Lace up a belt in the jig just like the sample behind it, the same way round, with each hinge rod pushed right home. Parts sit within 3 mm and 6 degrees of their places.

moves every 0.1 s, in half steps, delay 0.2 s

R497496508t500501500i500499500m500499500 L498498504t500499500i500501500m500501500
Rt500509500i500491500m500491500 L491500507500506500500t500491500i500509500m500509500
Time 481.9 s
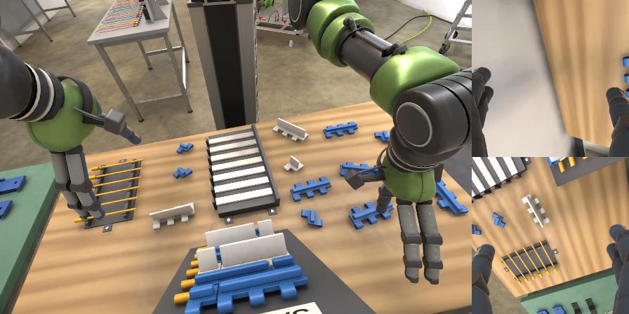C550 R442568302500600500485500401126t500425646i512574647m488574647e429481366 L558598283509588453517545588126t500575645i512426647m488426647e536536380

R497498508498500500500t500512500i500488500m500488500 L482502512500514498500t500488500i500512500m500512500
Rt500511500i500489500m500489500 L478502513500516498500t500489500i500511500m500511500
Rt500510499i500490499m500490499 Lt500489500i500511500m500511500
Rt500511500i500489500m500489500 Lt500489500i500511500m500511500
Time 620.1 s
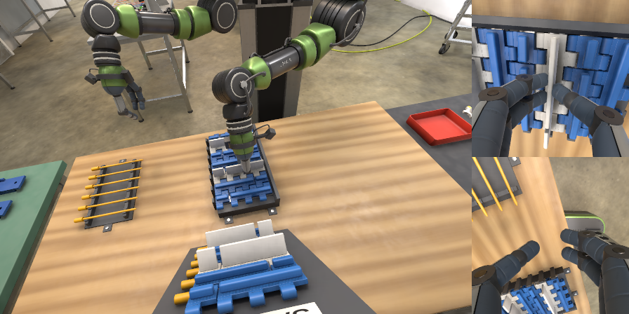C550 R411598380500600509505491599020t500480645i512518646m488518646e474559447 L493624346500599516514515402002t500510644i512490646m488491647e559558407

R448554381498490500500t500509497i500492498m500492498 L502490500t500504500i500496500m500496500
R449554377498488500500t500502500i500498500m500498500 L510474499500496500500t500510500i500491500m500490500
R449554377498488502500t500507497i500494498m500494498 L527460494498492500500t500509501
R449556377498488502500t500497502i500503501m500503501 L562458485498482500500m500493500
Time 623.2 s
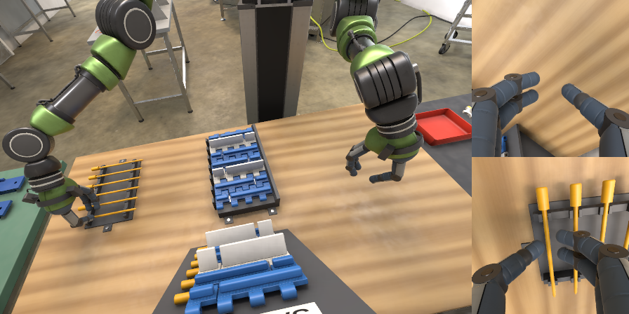C550 R384631317498600509484491598013t500484646i512515646m488515646e430542393 L566614326493600506576509436025t500522645i512480646m488479647e573560419

R502518498
R502524498
R502524500
R502518500
R502514502498500500500
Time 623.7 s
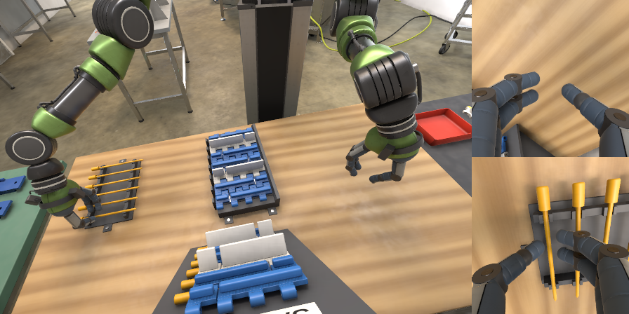C550 R384634316499600509484491598013t500484646i512515646m488515646e428540391 L566614326493600506576509436025t500522645i512480646m488479647e573560419

hold
hold
hold
hold
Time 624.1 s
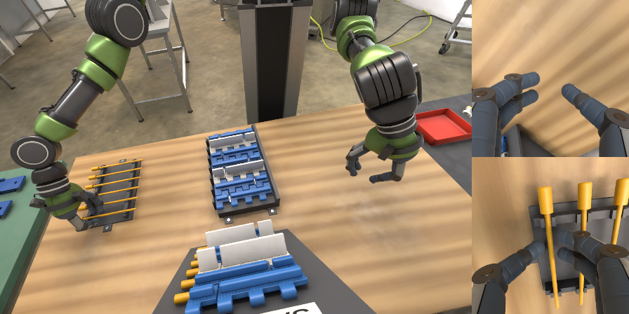C550 R384637316499600509483491598013t500484646i512515646m488515646e427538390 L566614326493600506576509436025t500522645i512480646m488479647e573560419

Rt500503500i500497500m500497500
hold
Rt500503500
Rt500504499i500497499m500497499
Rt500504499i500496499m500496499
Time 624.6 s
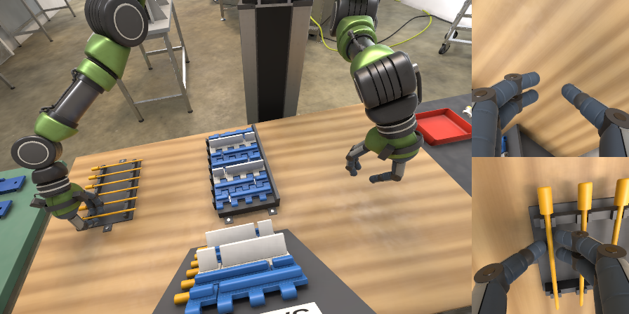C550 R384637316499600508484491598007t500487646i512512646m488512646e427538390 L566614326493600506576509436025t500522645i512480646m488479647e573560419

Rt500504499
Rt500504499i500497499m500497499
Ri500497499m500497499
hold
Rt500504499
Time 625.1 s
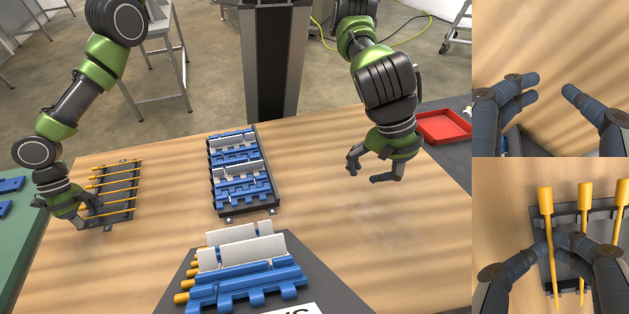C550 R384637316499600508483491598003t500490645i512510646m488510646e427538390 L566614326493600506576509436025t500522645i512480646m488479647e573560419

Ri500496499m500496499
hold
Rt500505498
hold
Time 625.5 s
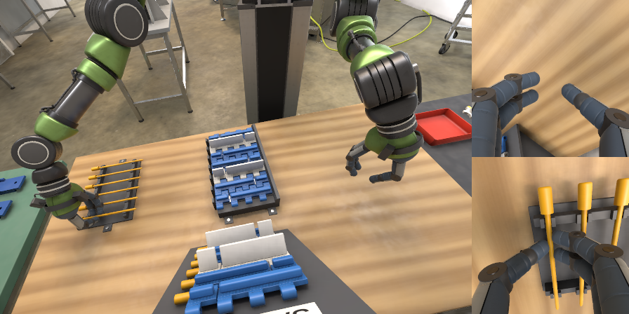C550 R384637316499600508483491598002t500490645i512510646m488510646e427538390 L566614326493600506576509436025t500522645i512480646m488479647e573560419

R502496502
R502492502
R502486502
R502480502
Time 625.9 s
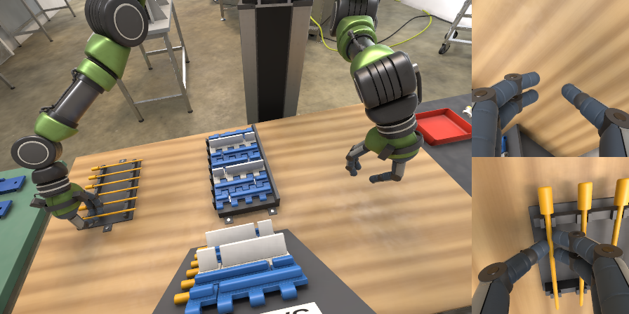C550 R384637316499600508483491598002t500490645i512510646m488510646e428539390 L566614326493600506576509436025t500522645i512480646m488479647e573560419

R512476503
R526474504
R553478509
R583486512
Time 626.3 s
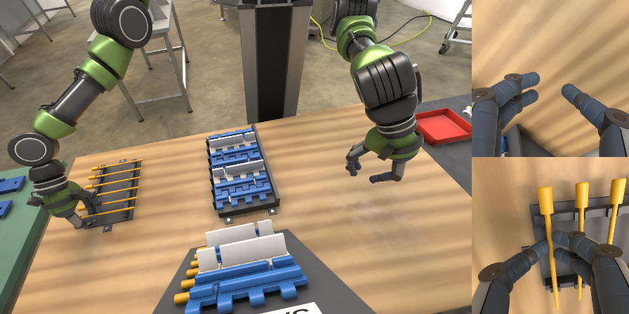C550 R385634316499600508483492598002t500490645i512510646m488510646e430541393 L566614326493600506576509436025t500522645i512480646m488479647e573560419

R615494514
R637498516
R647500517
R651502518
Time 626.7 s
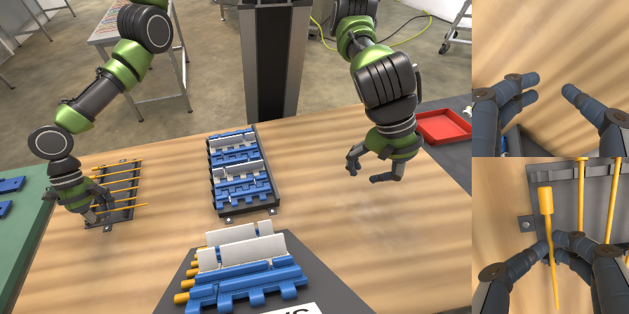C550 R400632318498600508483492598002t500491645i512510646m488510646e441550401 L566614326493600506576509436025t500522645i512480646m488479647e573560419

R649502517
R645502517
R629502516
R607506514
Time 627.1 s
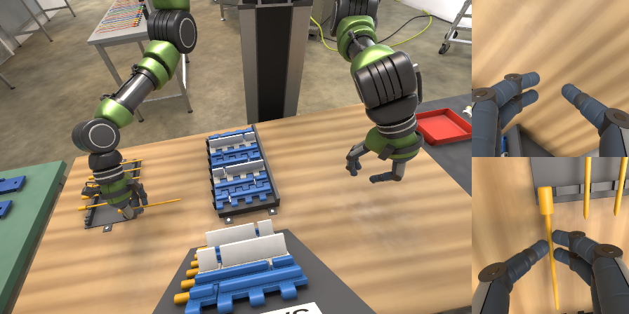C550 R421632320498600508483491598002t500491645i512510646m488510646e451555409 L566614326493600506576509436025t500522645i512480646m488479647e573560419

R575506511
R543506508
R518502504
hold
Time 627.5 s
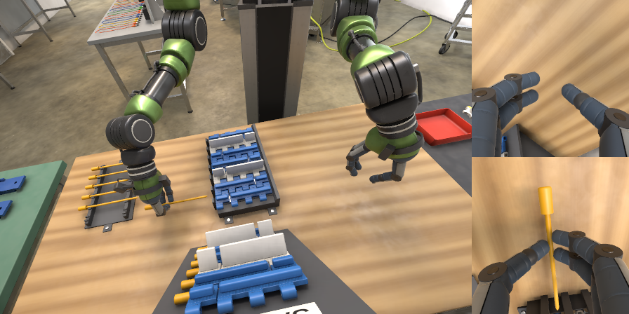C550 R438634322498600509483491598002t500491645i512510646m488510646e458557416 L566614326493600506576509436025t500522645i512480646m488479647e573560419

hold
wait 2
R508500501
R516500501
R524500502
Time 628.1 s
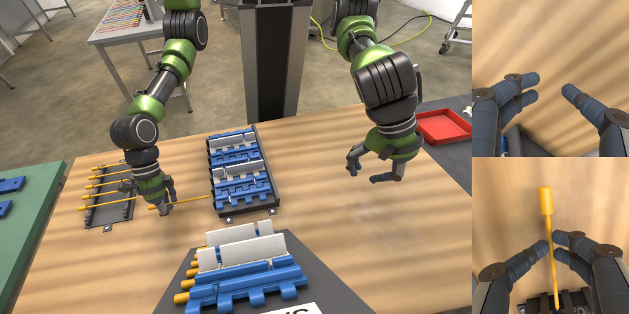C550 R439634322499600508483491598002t500491645i512510646m488510646e458557416 L566614326493600506576509436025t500522645i512480646m488479647e573560419

R526500504
R532500507
R541500510
R555500513
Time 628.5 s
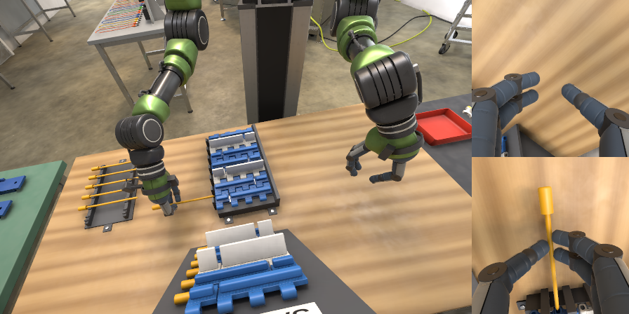C550 R443634322499600508484491598002t500491645i512510646m488510646e459558417 L566614326493600506576509436025t500522645i512480646m488479647e573560419

R567498514
R577498515
R581498515
R573498515
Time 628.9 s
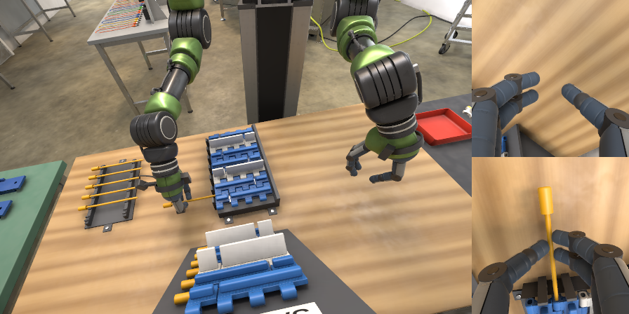C550 R451634324498600508483491598002t500491645i512510646m488510646e461558419 L566614326493600506576509436025t500522645i512480646m488479647e573560419

R559498511
R537500509
R520500506500500498500
hold
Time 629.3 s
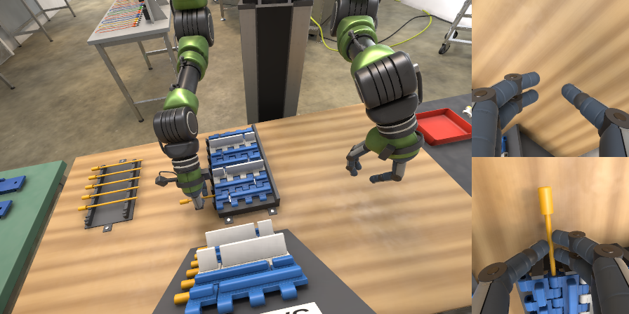C550 R463634326498600508483491598002t500491645i512510646m488510646e463559423 L566614326493600506576509436025t500522645i512480646m488479647e573560419

hold
hold
hold
hold
hold
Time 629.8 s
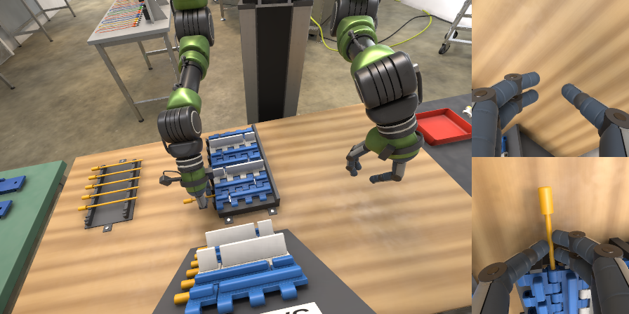C550 R463634326499600509483491598002t500491645i512510646m488510646e463559423 L566614326493600506576509436025t500522645i512480646m488479647e573560419

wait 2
R498500500t500502499i500498499m500498499
Rt500499500i500499500m500499500
Rt500498500i500502500m500502500
Rt500497500i500503500m500503500
Rt500497500i500505500m500504500
R500498502t500492500i500508500m500508500
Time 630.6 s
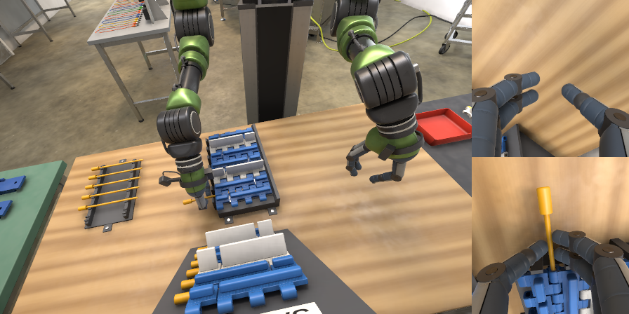C550 R463634326499600509483491598005t500489645i512511646m488511646e463559423 L566614326493600506576509436025t500522645i512480646m488479647e573560419

Rt500492500
hold
Ri500503501
hold
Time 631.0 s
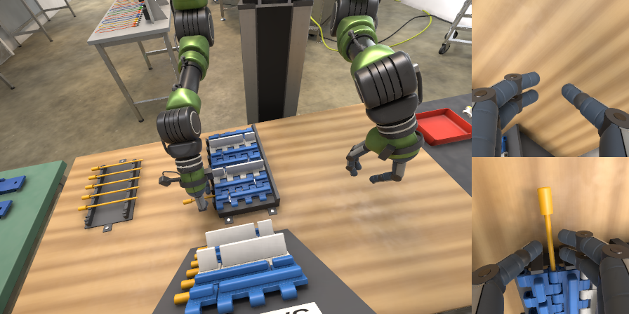C550 R463634326499600509483491598021t500480645i512518646m488518646e463559423 L566614326493600506576509436025t500522645i512480646m488479647e573560419

Rm500501500
R496498502
R490498501
R478498498500500502500
R458498494
R433500490
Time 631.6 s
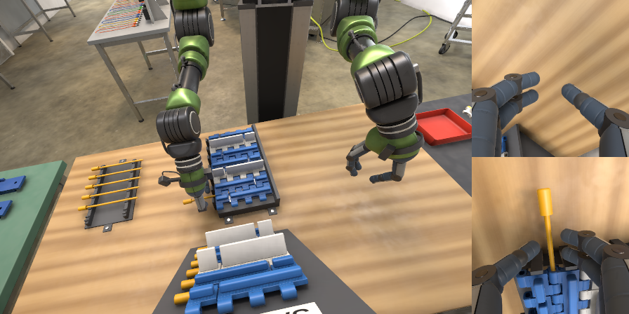C550 R462634326499600509483491598023t500479645i512520647m488520646e463559423 L566614326493600506576509436025t500522645i512480646m488479647e573560419

R409500488
R397502485
R405502479
R428502475
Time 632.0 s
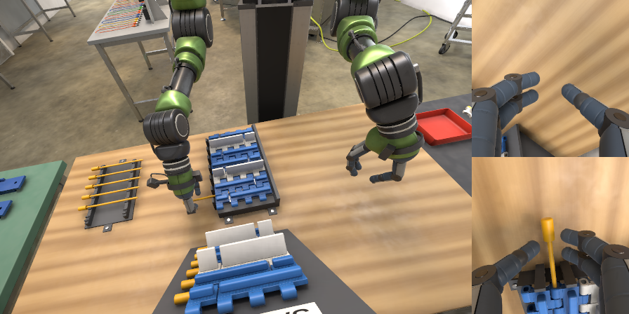C550 R452634324498600509483491598023t500479645i512520647m488520646e461558419 L566614326493600506576509436025t500522645i512480646m488479647e573560419

R457500470
R481498470
R502498476
R517498487
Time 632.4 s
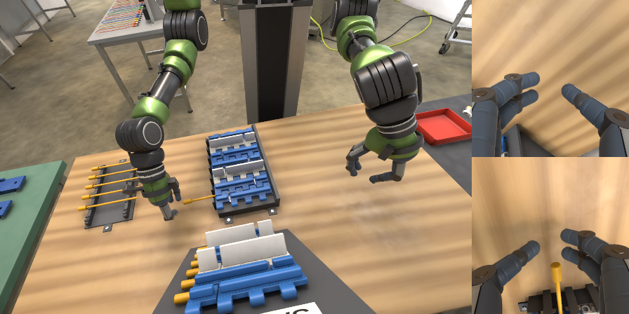C550 R441635320499600509483491598023t500479645i512520647m488520646e458557413 L566614326493600506576509436025t500522645i512480646m488479647e573560419

R534498499
R549498508
R559498511
R563498512
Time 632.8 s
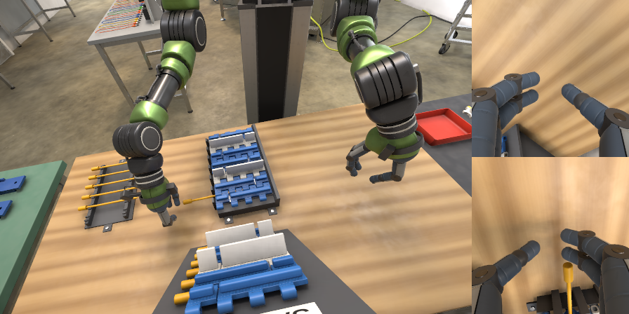C550 R442635317498600509483491598023t500479645i512520647m488520646e458556412 L566614326493600506576509436025t500522645i512480646m488479647e573560419

R565498512
R565500514
R559498511
R547498510
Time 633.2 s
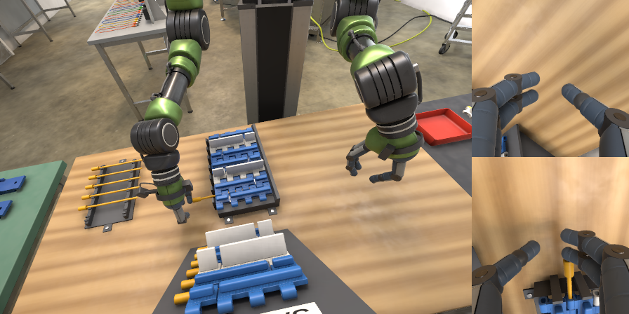C550 R452635319498600509483491598023t500479645i512520647m488520646e461557415 L566614326493600506576509436025t500522645i512480646m488479647e573560419

R534498507
R522498506
R514498505
hold
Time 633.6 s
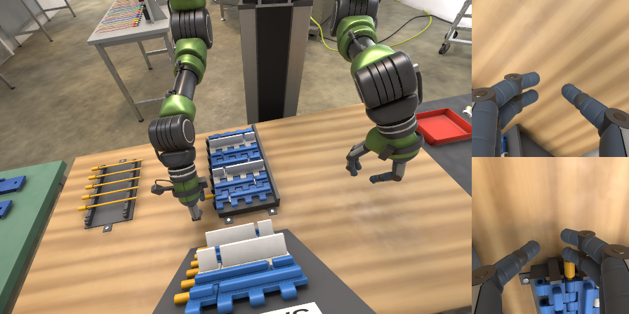C550 R461634320498600509483491598023t500479645i512520647m488520646e463558417 L566614326493600506576509436025t500522645i512480646m488479647e573560419

hold
Rm500500501
hold
hold
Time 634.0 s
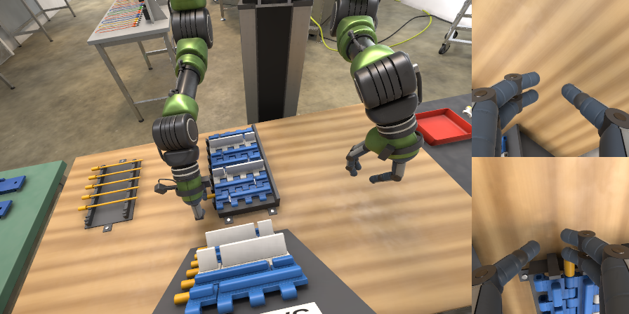C550 R461634320498600509483491598023t500479645i512520647m488520646e463558417 L566614326493600506576509436025t500522645i512480646m488479647e573560419

Rm500501500
hold
R498500502t500501500i500498500m500499500
R490498499t500504499i500496499m500496499
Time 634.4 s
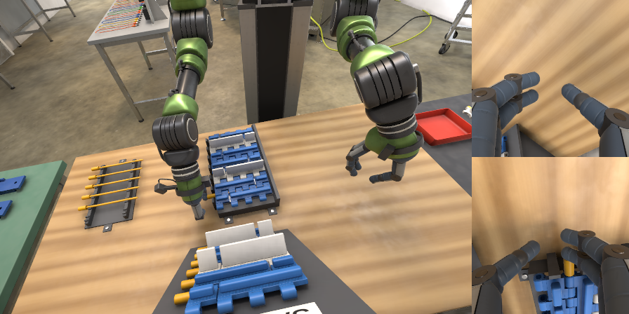C550 R461634320498600509483491598023t500479645i512520647m488520647e463558417 L566614326493600506576509436025t500522645i512480646m488479647e573560419

R480486498t500505498i500495498m500495498
R476468500t500505499m500495499
R453462504t500504499i500497499
R421470507t500500501i500499501m500500501
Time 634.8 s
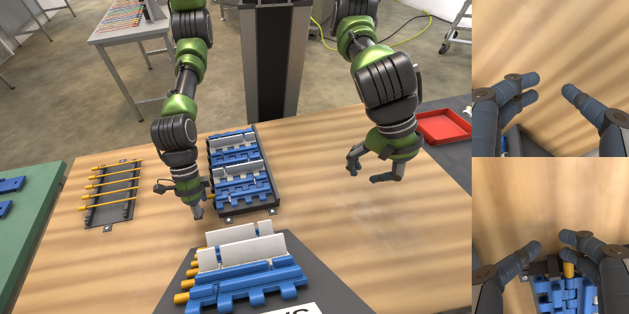C550 R460634320498600509483491598016t500483644i512516646m488516645e463558417 L566614326493600506576509436025t500522645i512480646m488479647e573560419

R389484510i500501501
R369496510t500502500i500498500m500498500
R360502512t500500501i500500501m500500501
R358506511t500503499i500497499m500497499
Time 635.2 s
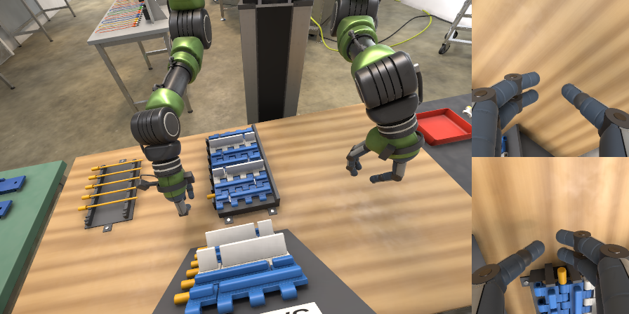C550 R448629321498600509483491598014t500484645i512515646m488515646e460558417 L566614326493600506576509436025t500522645i512480646m488479647e573560419

R358506513t500499501i500500501m500501501
R358506513m500501500
R358506513t500498501
R356506511
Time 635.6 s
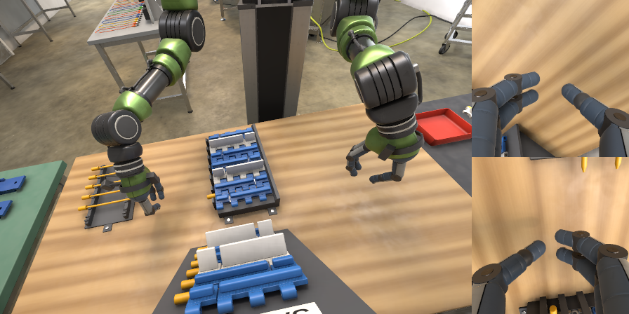C550 R425630322499600509483491598011t500486645i512514646m488514646e453556413 L566614326493600506576509436025t500522645i512480646m488479647e573560419

R356506511
R356506513
R366508512
R381510511
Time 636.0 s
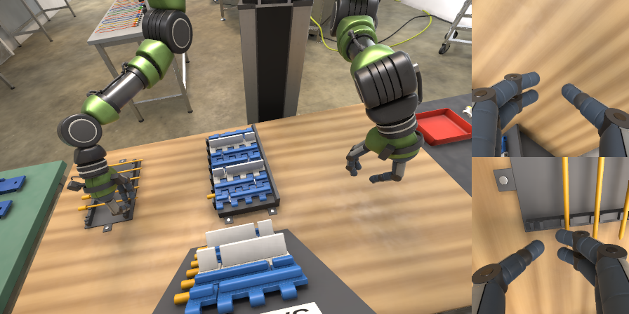C550 R402632324499600509483491598013t500484646i512514647m488515646e443552406 L566614326493600506576509436025t500522645i512480646m488479647e573560419

R411514510
R447518507
R478520504
R496516502
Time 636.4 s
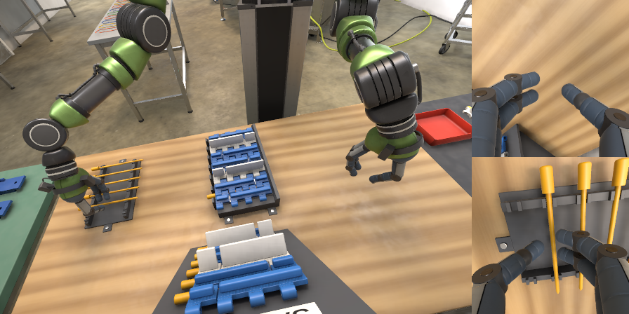C550 R383634326499600509483491598013t500484646i512514647m488515646e433547400 L566614326493600506576509436025t500522645i512480646m488479647e573560419

R500510502
hold
hold
hold
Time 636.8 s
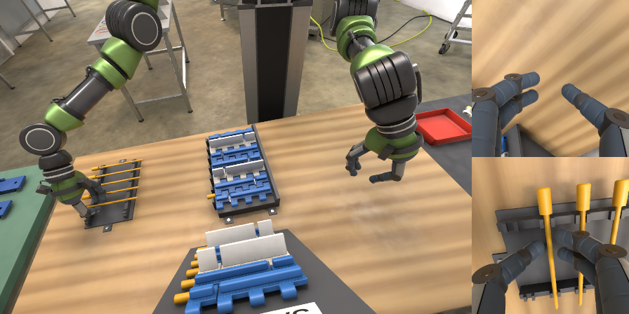C550 R382637326498600509483491598013t500484646i512514647m488515646e431545399 L566614326493600506576509436025t500522645i512480646m488479647e573560419

hold
hold
R504498502
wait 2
R504496500
hold
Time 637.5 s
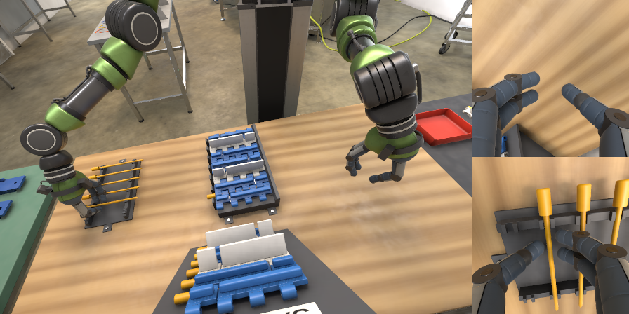C550 R382637326498600509483491598013t500484646i512514647m488515646e431545399 L566614326493600506576509436025t500522645i512480646m488479647e573560419

hold
R502498502
Rt500503500i500497500m500498501
Ri500496499m500497500
Rt500503500i500496499
Rt500504499i500495498m500496498
Rt500504499m500496498
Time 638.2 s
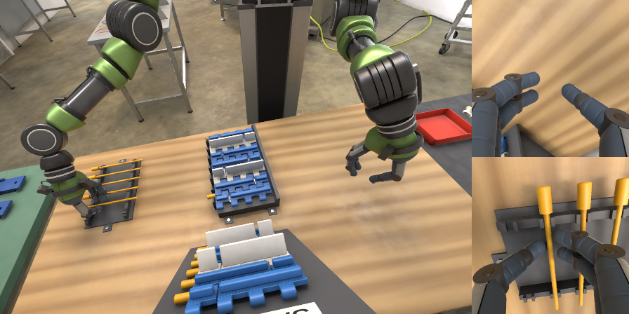C550 R382637326498600509483491598009t500487646i512512647m488513647e431546399 L566614326493600506576509436025t500522645i512480646m488479647e573560419

Rt500504499i500496499m500496499
hold
Rt500504500i500496499
Ri500495498m500497499
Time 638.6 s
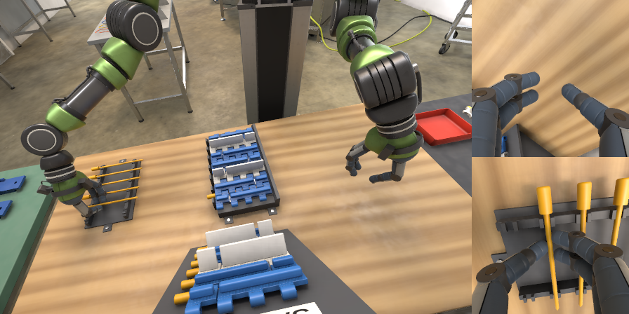C550 R382637326498600509483491598003t500489645i512509646m488510645e431546399 L566614326493600506576509436025t500522645i512480646m488479647e573560419

Rt500504499
Rt500506497m500496499
hold
hold
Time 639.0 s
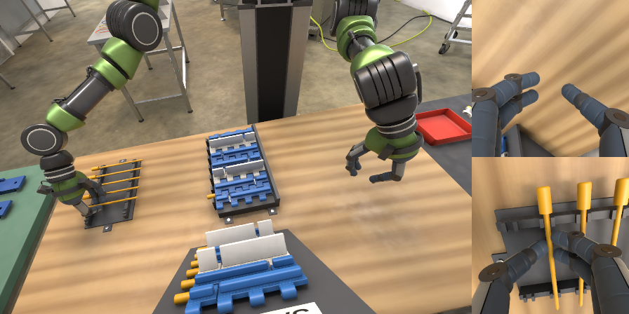C550 R382637326498600509483491598002t500490646i512509646m488509646e431546399 L566614326493600506576509436025t500522645i512480646m488479647e573560419

R502494502
R502488502
R502482502
R504478502
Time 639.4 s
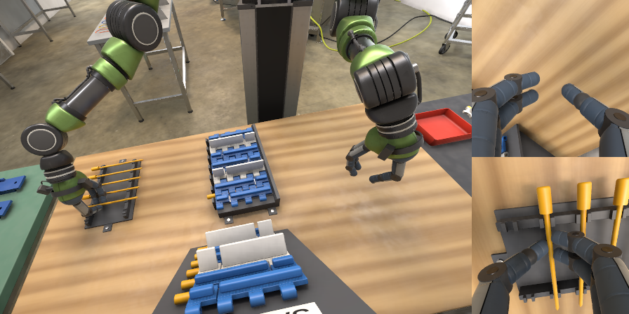C550 R382637326498600509483491598002t500490645i512509646m488509646e432546399 L566614326493600506576509436025t500522645i512480646m488479647e573560419

R518476504
R538478505
R570484508
R599490511
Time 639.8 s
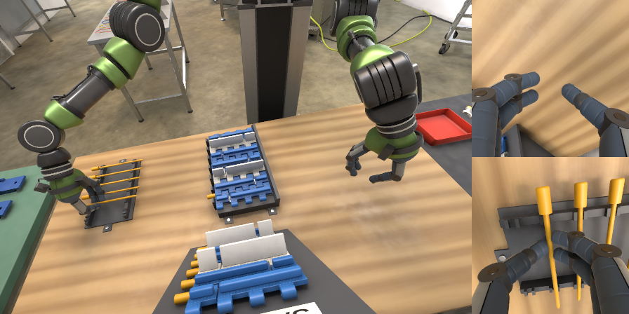C550 R383634326498600508484491598002t500490645i512509646m488509646e434548402 L566614326493600506576509436025t500522645i512480646m488479647e573560419

R627498515
R643500519
R651502520
R653502520
